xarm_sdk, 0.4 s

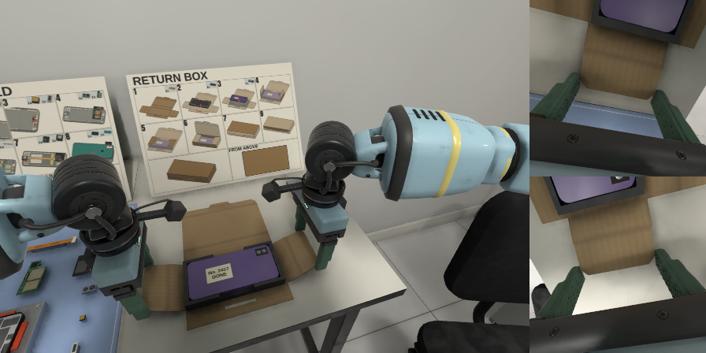R 510 -188 36, -1 4 -100, 100 4 -1, 85. L 502 116 35, 0 -3 -100, -100 -3 0, 85. Base. Camera 223 -22 443, 77 -20 -61, -25 -97 0
right.set_servo_cartesian([510.4, -187.8, 36.3, -179.6, -2.5, 92.1])
right.set_gripper_position(657)
left.set_servo_cartesian([501.8, 116.0, 35.3, 179.7, -1.6, -88.3])
left.set_gripper_position(658)
base.move(0.0, 0.0, 0.0)

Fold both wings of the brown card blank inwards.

right.set_servo_cartesian([510.2, -162.5, 58.9, -179.9, -8.0, 92.1])
right.set_gripper_position(584)
left.set_servo_cartesian([503.1, 90.6, 58.4, 179.5, -7.4, -88.3])
left.set_gripper_position(588)
base.move(0.1, 0.0, 0.0)
